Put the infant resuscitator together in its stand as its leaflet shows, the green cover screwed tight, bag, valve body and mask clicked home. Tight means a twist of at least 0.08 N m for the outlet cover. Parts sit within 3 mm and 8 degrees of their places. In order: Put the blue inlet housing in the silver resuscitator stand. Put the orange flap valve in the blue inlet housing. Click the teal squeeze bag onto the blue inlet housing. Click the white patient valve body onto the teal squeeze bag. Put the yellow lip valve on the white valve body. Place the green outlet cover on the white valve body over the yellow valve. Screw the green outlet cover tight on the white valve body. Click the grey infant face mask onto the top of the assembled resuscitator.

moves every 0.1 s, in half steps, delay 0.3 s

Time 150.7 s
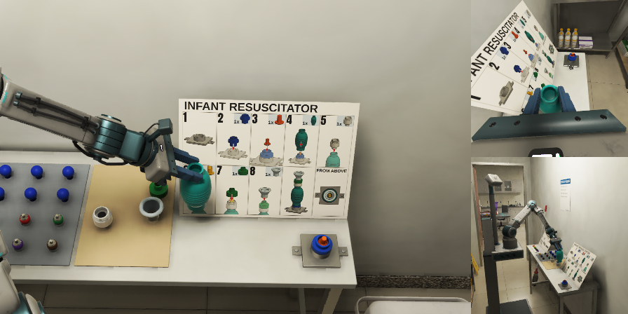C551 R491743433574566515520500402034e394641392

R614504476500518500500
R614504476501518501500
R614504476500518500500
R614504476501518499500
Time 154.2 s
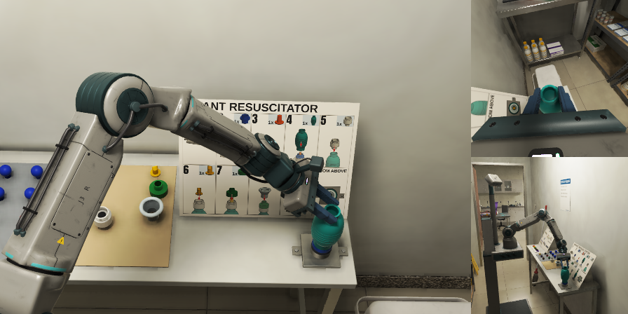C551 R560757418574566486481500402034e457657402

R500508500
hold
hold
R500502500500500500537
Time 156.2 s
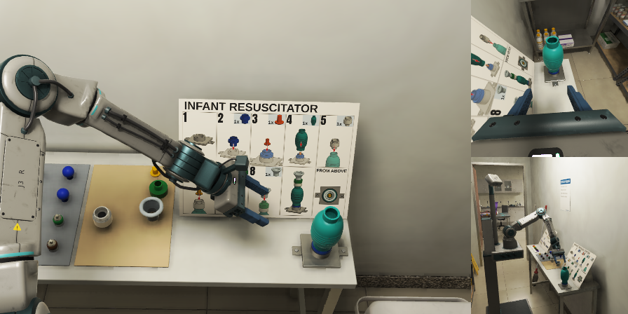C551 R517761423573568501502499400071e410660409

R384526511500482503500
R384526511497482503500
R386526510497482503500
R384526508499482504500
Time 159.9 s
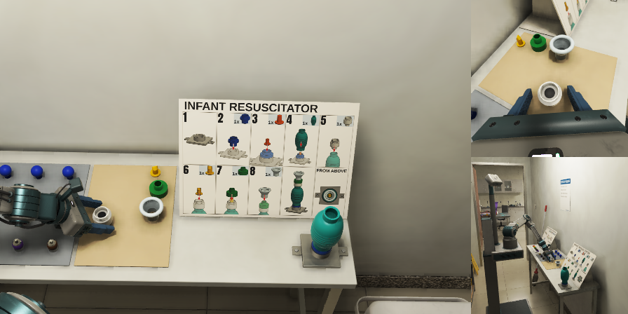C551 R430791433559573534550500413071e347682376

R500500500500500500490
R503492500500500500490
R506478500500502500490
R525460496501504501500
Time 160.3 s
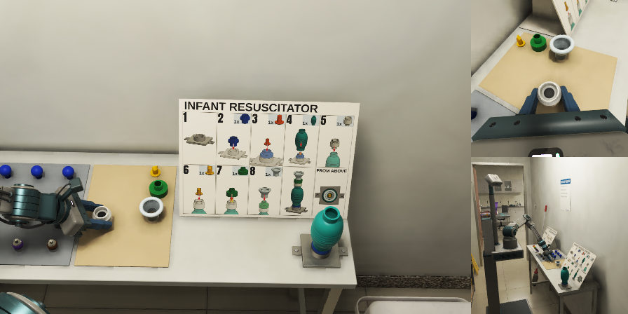C551 R430791433559573534550500413044e347682376

R556444494500510500500
R583440492500514500500
R596446490500516500500
R586460489500516500500
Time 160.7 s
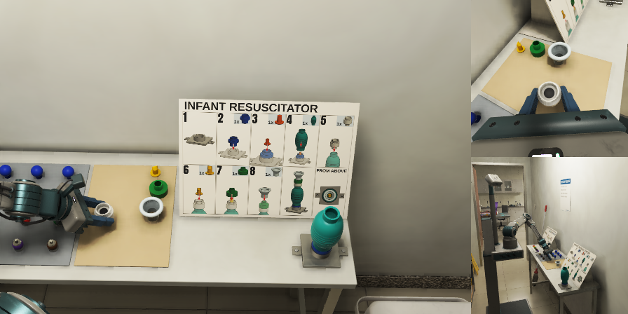C551 R435784432560573532547500412044e350676378

R563474493501512499500
R538488497
R517496496499502499500
hold
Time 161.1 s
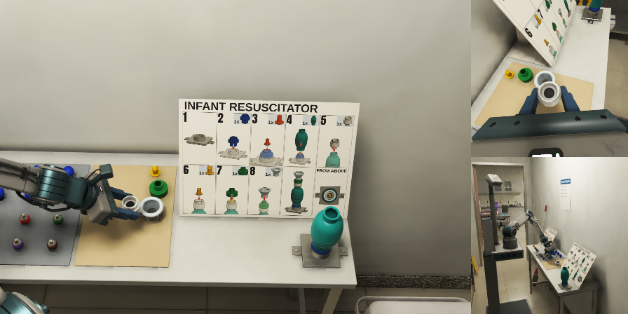C551 R451775431563573526538501407044e359669385

hold
hold
R514496499500504500500
R534490498501506501500
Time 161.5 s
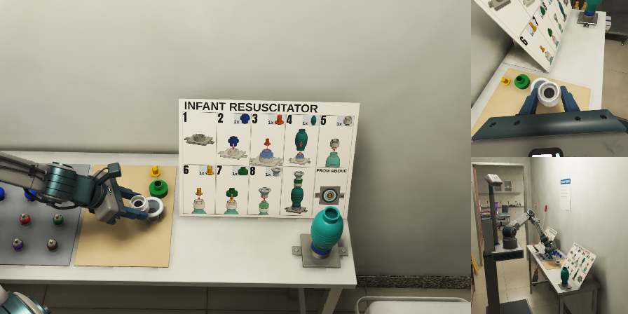C551 R453775430563573525537500407044e361668386

R565482494501510501500
R586476489500514500500
R600472488500518500500
R607470489500520500500
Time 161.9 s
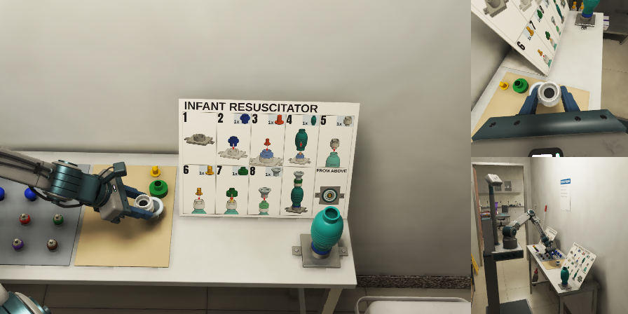C551 R460773430564573523533500406044e365667390

R610468489500520500500
R610468486501520499500
R608468488501518499500
R607470486499518499500
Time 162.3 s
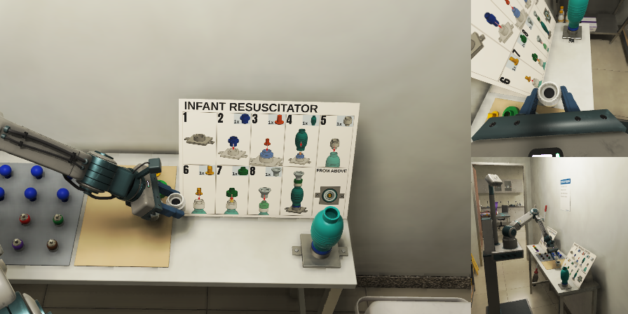C551 R480767428566574514520500402044e382661399

R607470486499518499500e629450509
R610468486500520500500e633450499
R608466488501520499500e631454489
R607468486500520500500e627462483
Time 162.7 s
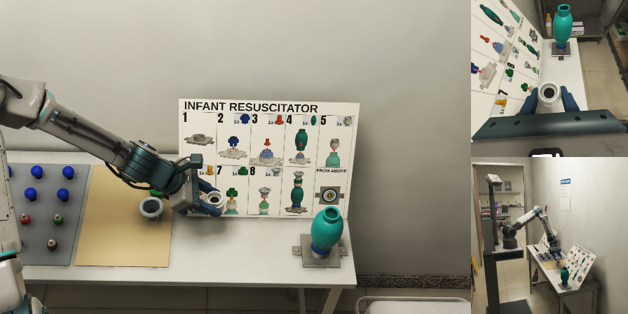C551 R502761425568573505507500400044e405652403

R607468486500518500500e619472476
R604468486500518500500
R600466488500518500500
R594468488500516500500
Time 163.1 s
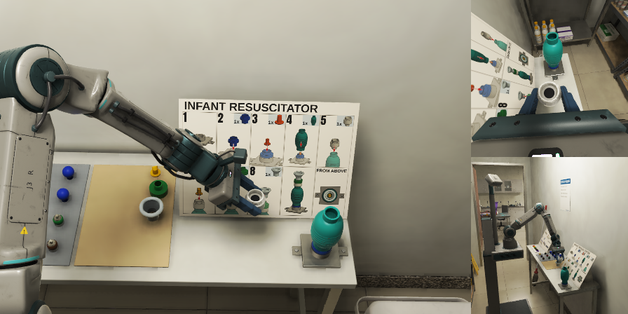C551 R524755423568573495494500400044e432644400

R573476491500512500500
R546484493501508499500
R520492499
R506496500
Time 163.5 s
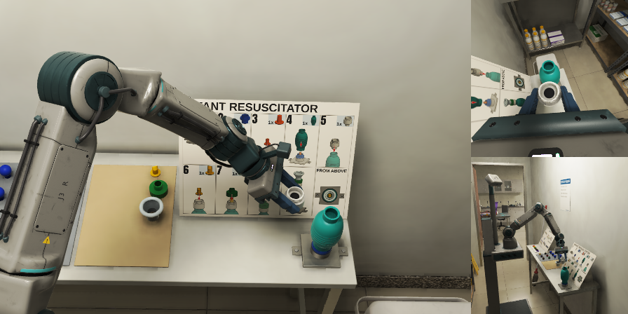C551 R543749421567573488482500402044e450643395

R500500500500500500500
hold
hold
hold
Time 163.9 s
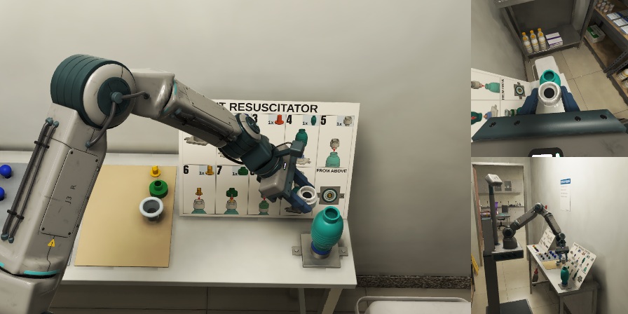C551 R545748421567573487481500402044e452643394

hold
R513500498
R528502496
R552504490
R566506487
R560504487
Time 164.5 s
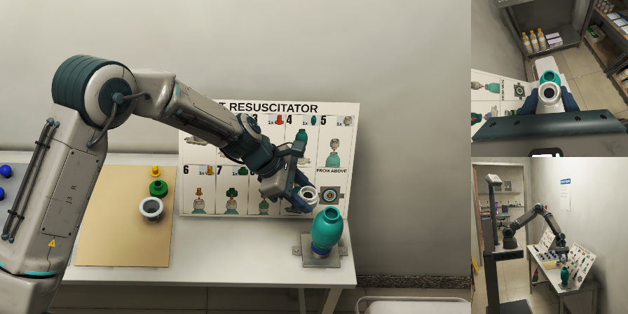C551 R548748420567573487481500402044e454644394

R542504492
R521506498
R506514500
R500518500
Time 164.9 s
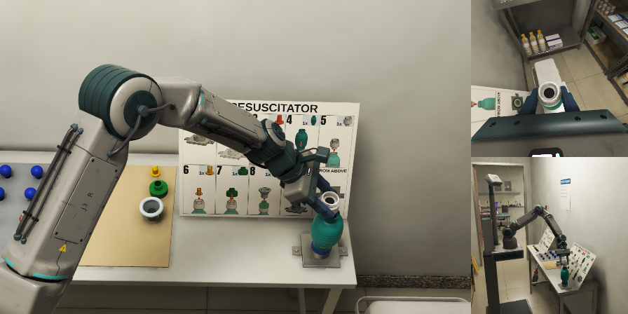C551 R559749418567573487480500402044e462647392

R500518500
R501520499
R501518501
R499504501
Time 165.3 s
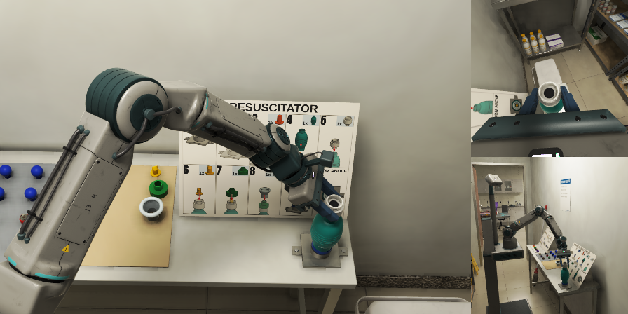C551 R560753418567573487481501402044e463649394

R499494501
R500492500
hold
hold
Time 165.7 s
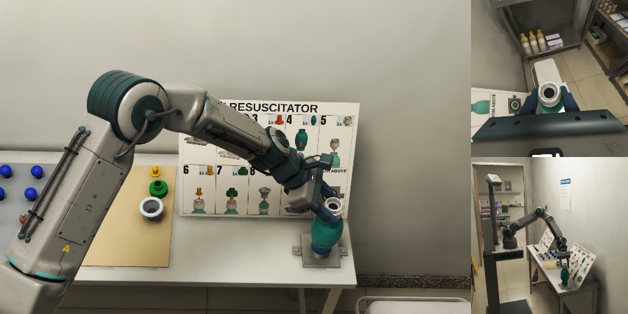C551 R560754418567573487481500402044e463650394

hold
R500504500
R500508500
hold
hold
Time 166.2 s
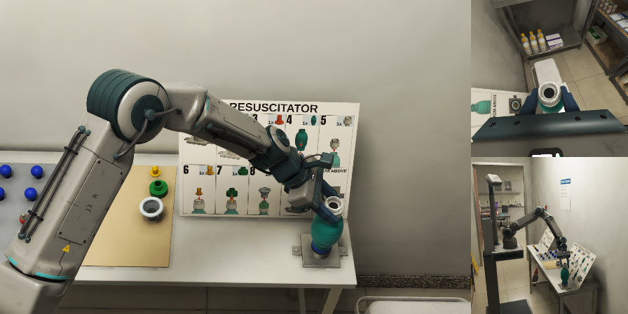C551 R560753418567573487481500402044e464650394

hold
R499502501500500500520
hold
hold
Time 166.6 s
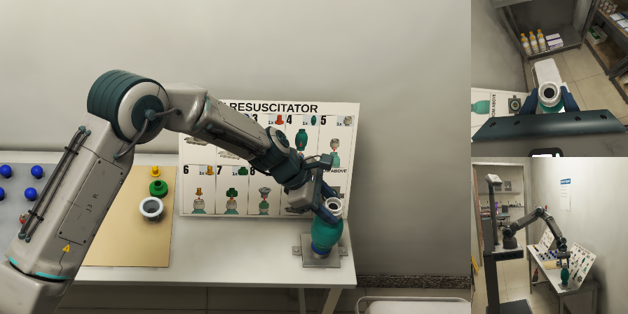C551 R560754418567573487481500402044e463650395

hold
R497492500
R490478502
R470464503
R446456503500498500500
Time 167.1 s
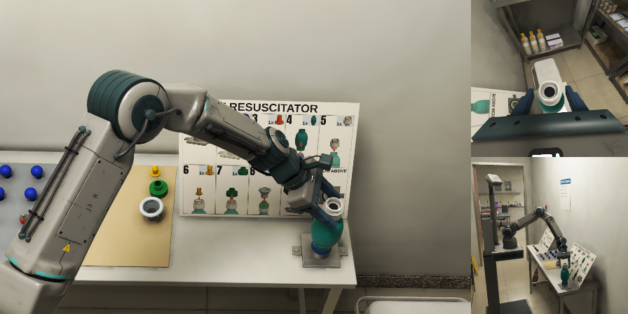C551 R560754418567573487481500402064e463650395

R422466502500494500500
R402490501500490500500
R391512498500488500500e398484523
R387522500499486499500e387498530
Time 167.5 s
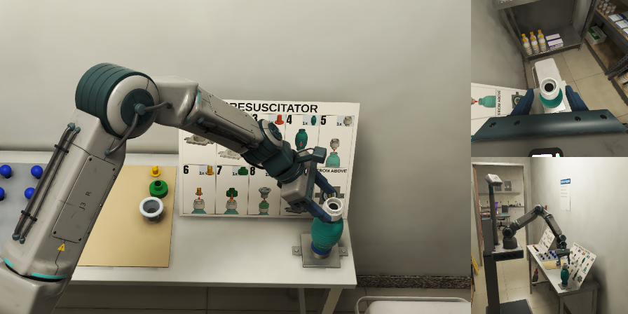C551 R553747419567573488482501402064e455642392

R387522503500484497500
R387524503501484499500
R388522507500482500500
R387524511499482499500
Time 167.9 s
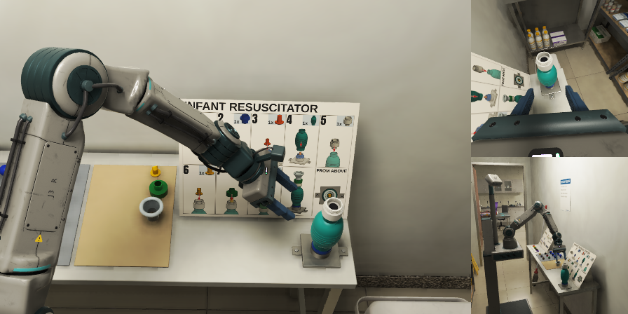C551 R530749419569572494491500400064e433641398

R388524517499478499500
R386524521500476497500
R388524525500476497500
R391526531500476497500
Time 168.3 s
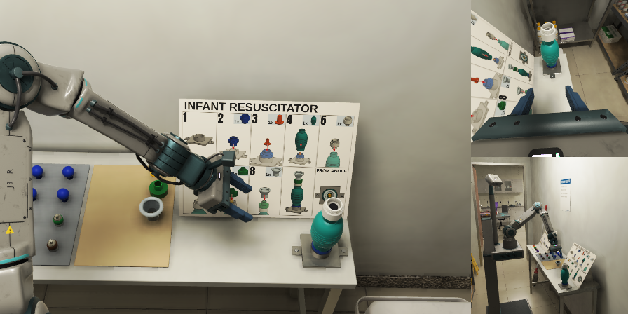C551 R508753420570572503504501400064e404648401

R396530538500478497500
R400534547501480499500
R408540560500482500500
R420542570499486499500
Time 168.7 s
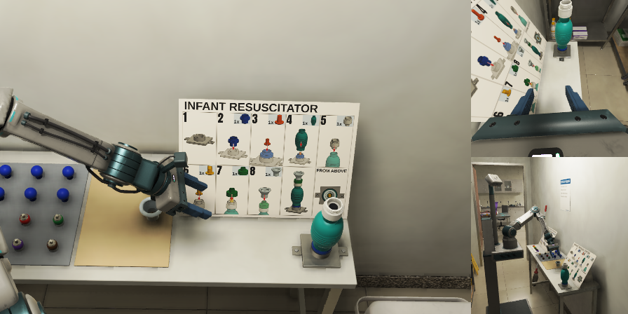C551 R486758425570570515521500402064e377661396

R432546578500490500500
R443548586501494499500
R454548593
R459548595
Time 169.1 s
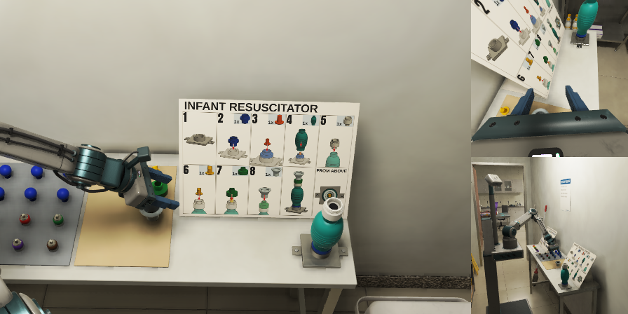C551 R467766438568569523532500405064e372663394

R464548594
R463548591
R468540577
R479530556
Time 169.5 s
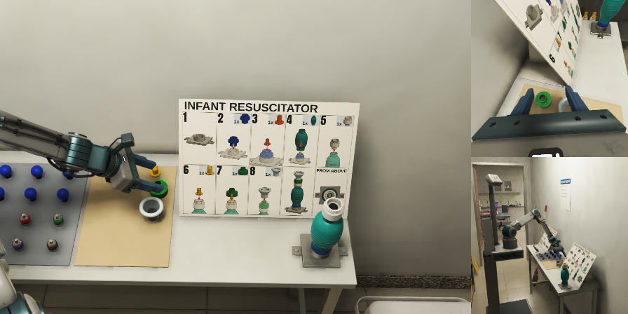C551 R458777456568569524533500406064e382667402

R487516532
R494506513
hold
hold
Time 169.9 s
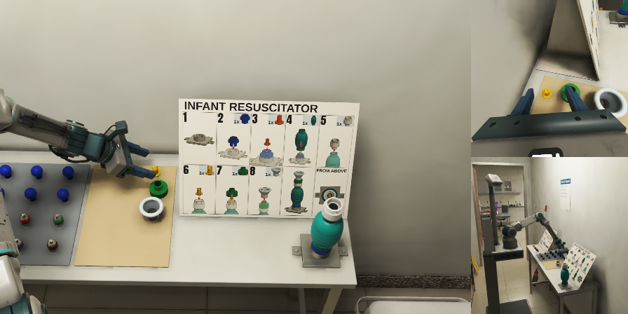C551 R452784470568569524533500406064e389673407

hold
hold
hold
hold
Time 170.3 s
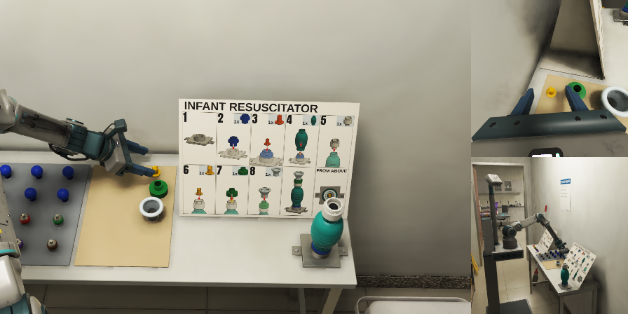C551 R452785471568569524534500406064e389673407

R500500500500500500470
hold
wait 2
R506508503
R514520505
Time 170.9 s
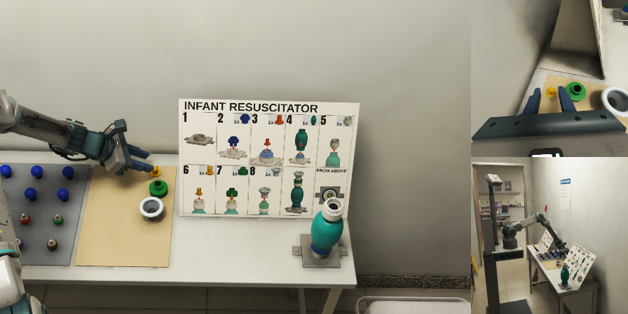C551 R452785471568569525534500406034e389673407

R522530506
R522534506
R516526506
R509514502
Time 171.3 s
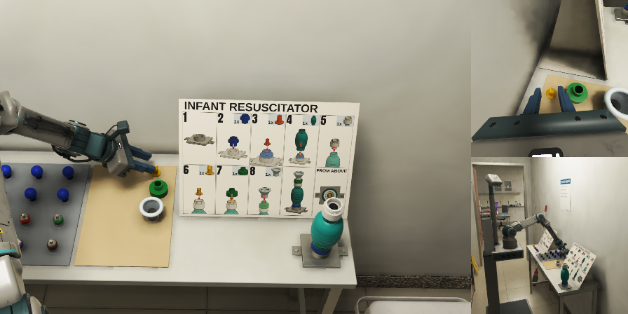C551 R454788472568569524534500406034e390677409

hold
hold
hold
hold
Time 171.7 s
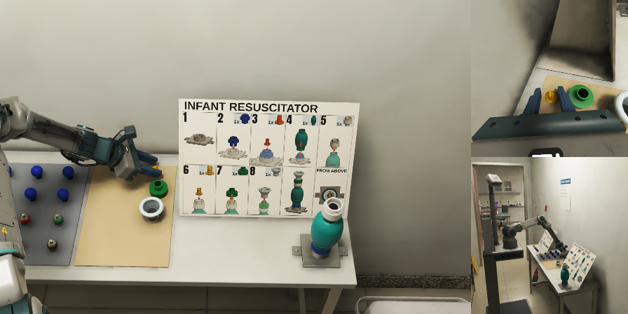C551 R456792472568569524534500406034e391680410

R500500500500500500467
hold
hold
hold
R500492500
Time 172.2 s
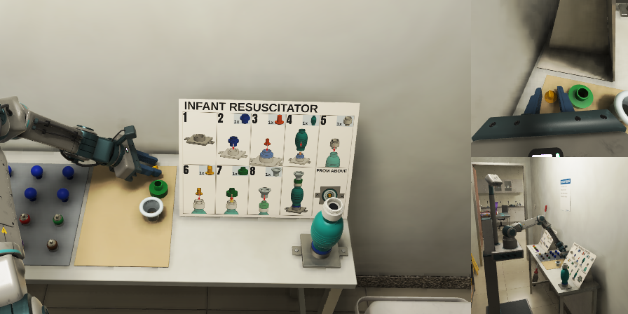C551 R456792472568569524534500406014e391680410

R500476497e493482493
R503452484
R505428464500502500500
R506412452500504500500
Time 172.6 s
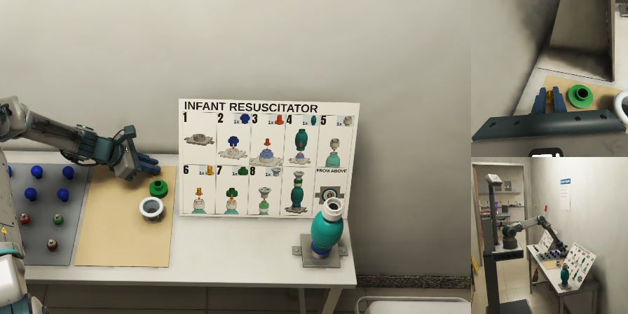C551 R456790472568569524534500406014e391679410

R506406443500506500500
R506420449
R507442463497504500500
R505468480497504500500
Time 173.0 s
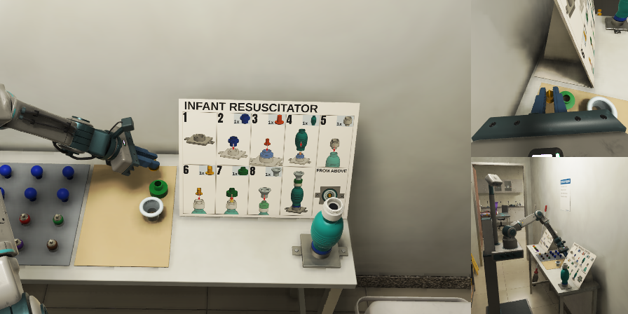C551 R457773464568569524532501405014e388663403

hold
R500498497
hold
hold
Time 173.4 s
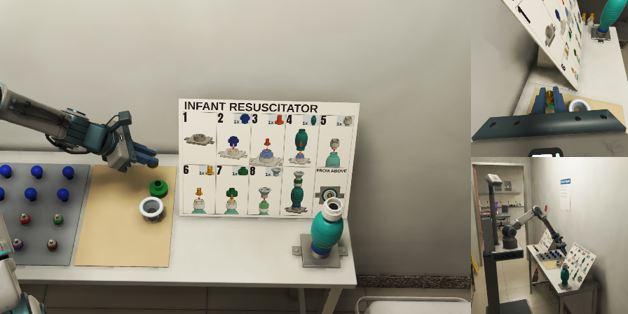C551 R458765459568570521530500405014e389654399

R504486490
R512468478500502500500
R529446459500506500500
R551434444500512500500
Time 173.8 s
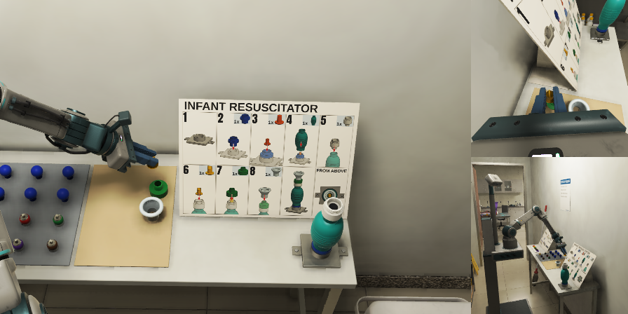C551 R458764458569570521530500405014e389654398

R575440438500514500500
R593456439500516500500
R606478445500518500500
R614490452500518500500
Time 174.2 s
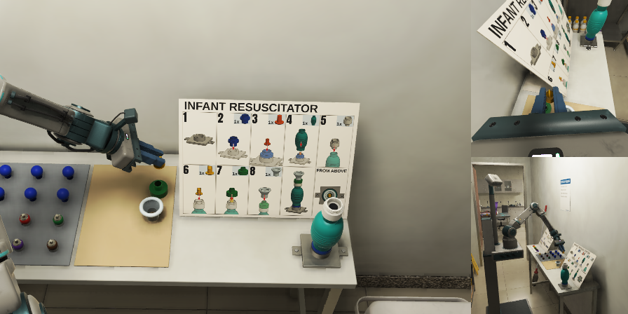C551 R467752448570570517524500403014e393643393

R617496457500518500500
R617494457500518500500
R617492460500518500500
R617490460500518500500
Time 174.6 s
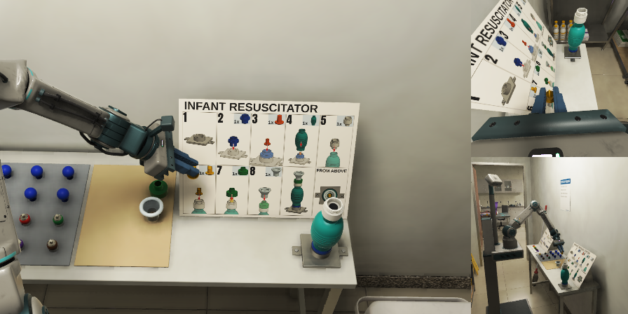C551 R490749438571570509512500401014e404641395

R616486462499518499500e577504510
R616482462499518499500
R614478463501516499500
R614476466501516499500
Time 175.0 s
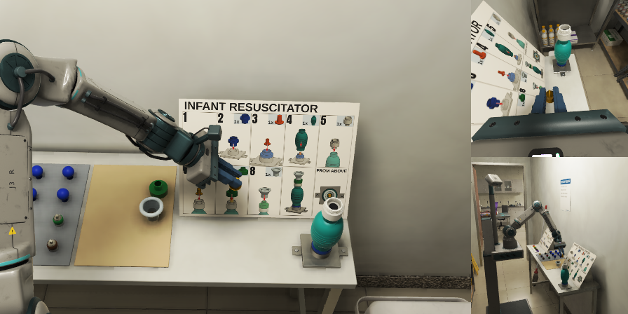C551 R514747430572570499499500400014e420641398

R612474469500516500500
R606472472500516500500
R582476478500512500500
R554482485500508500500
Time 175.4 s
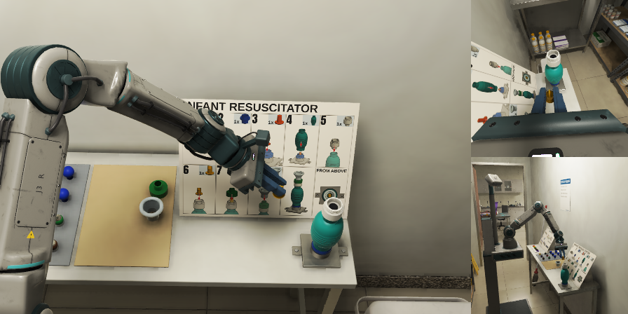C551 R537743424571569490487500401014e439641397

R524490495
hold
hold
hold
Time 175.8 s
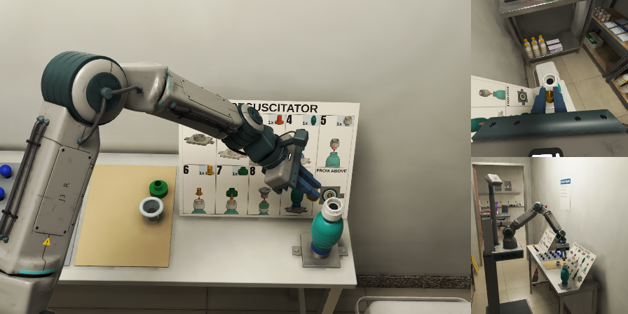C551 R549739420570570486480500402014e450641394

hold
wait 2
R521502495
R542506489
R556508486
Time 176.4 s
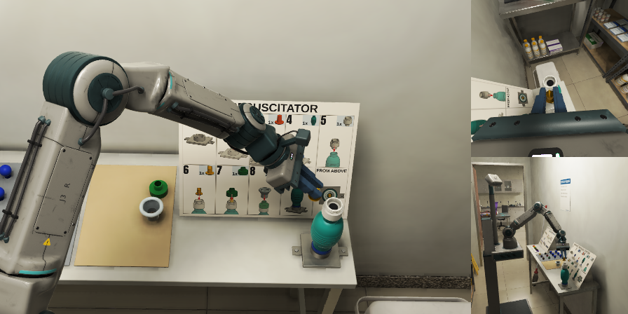C551 R549739420570570486481500402014e450641394

R552508488
R532508494
R513514498
R501516501
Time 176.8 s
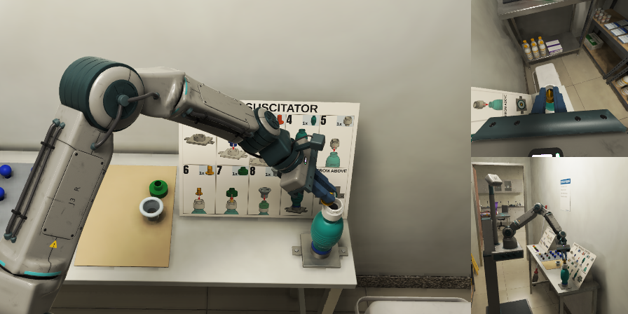C551 R559741418570570486480500402014e457644393

R499516501
R500514500
R500514500
hold
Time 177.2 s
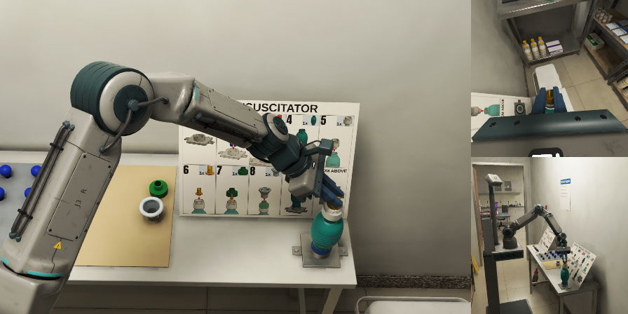C551 R561744418570570486480500402014e458646394

hold
hold
R500502500500500500524
hold
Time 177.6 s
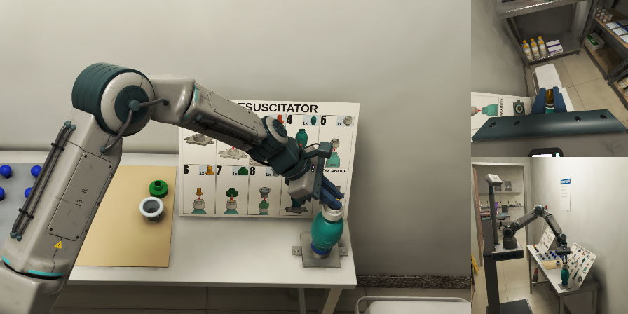C551 R560745418570570486480500402014e458647395

hold
hold
R497498500
R485488502500498500500
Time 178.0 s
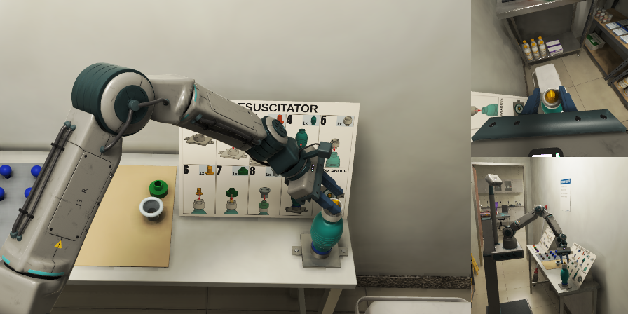C551 R560745418571569486480500402038e458647395

R472478507497494500500
R455474514493482502500
R447478520489472501500
R447488522486466501500
R451496521483464501500
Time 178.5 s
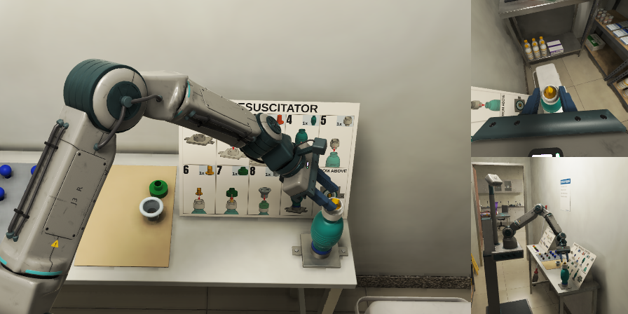C551 R555742419571569488486498401038e454643394

R453502519483464501500
R447506520485464502500
R432512522485464502500
R420516519485462502500e416510521
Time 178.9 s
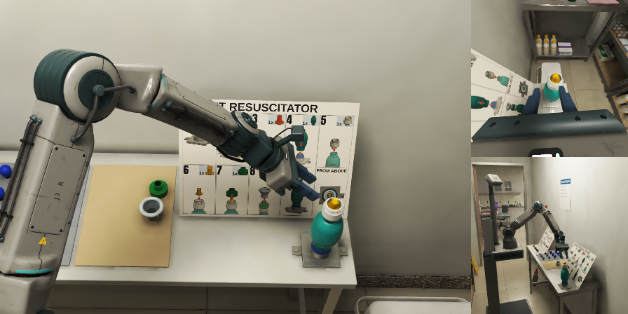C551 R545740424572569499511487401038e444639394

R412522520483462501500e397524531
R409522520483464501500e388536531
R409522520485464502500e384544527
R409522520485464502500
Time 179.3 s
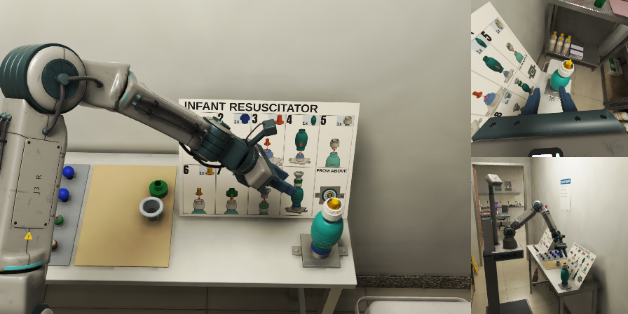C551 R530743427570570510537477410038e428641398

R409522520485464502500
R409522520483464501500
R410522519483462501500
R409522517485462502500
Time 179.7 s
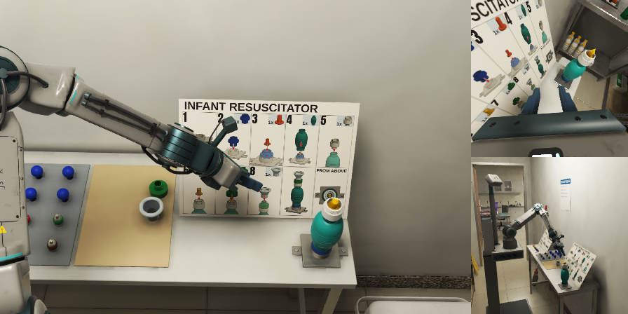C551 R511748431565573520558468425038e405649402

R409522517485464502500
R410522519486464501500
R407524519485462502500
R407522519483462501500
